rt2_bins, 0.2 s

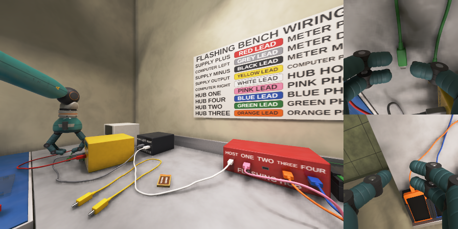R 393 -389 217, -1 0 -100, 32 95 0, 23, tips 0 -20 146, 12 19 147, -12 19 147. L 301 671 28, 0 0 -100, 89 -45 0, 20, tips 0 19 130, 12 -17 130, -12 -18 130. Base. Head 36 0. Camera 172 53 188, 81 59 0, 59 -81 0

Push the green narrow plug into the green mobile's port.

0 128 128 128 128 128 128 209 128 128 128 128 128 128 128 128 128 129 129 119 127 128 133 215 128 128 128 128 128 129 128 128 128 128 128 128 128 128
